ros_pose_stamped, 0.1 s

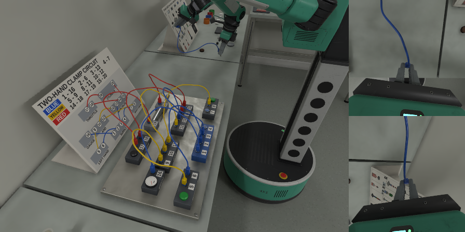R 678 -59 207, 69 -17 -71, 67 54 52, 12. L 401 60 139, 20 -3 -98, -11 -99 1, 12. Base. Camera 251 1239 684, 25 -72 -65, -95 -32 -1
right_pose: {position: {x: 0.6783, y: -0.0593, z: 0.2073}, orientation: {x: 0.469, y: 0.796, z: 0.110, w: 0.365}}
right_gripper: {position: 0.0119}
left_pose: {position: {x: 0.4015, y: 0.0602, z: 0.1394}, orientation: {x: 0.993, y: -0.052, z: 0.102, w: 0.009}}
left_gripper: {position: 0.0119}
base: {forward: 0.0000, left: 0.0000, turn_left: 0.000}

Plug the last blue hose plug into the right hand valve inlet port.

right_pose: {position: {x: 0.6654, y: -0.0597, z: 0.2199}, orientation: {x: 0.537, y: 0.759, z: 0.133, w: 0.343}}
right_gripper: {position: 0.0000}
left_pose: {position: {x: 0.4177, y: 0.0731, z: 0.1537}, orientation: {x: 0.990, y: -0.052, z: 0.129, w: 0.010}}
left_gripper: {position: 0.0000}
base: {forward: 0.0001, left: -0.0001, turn_left: 0.000}
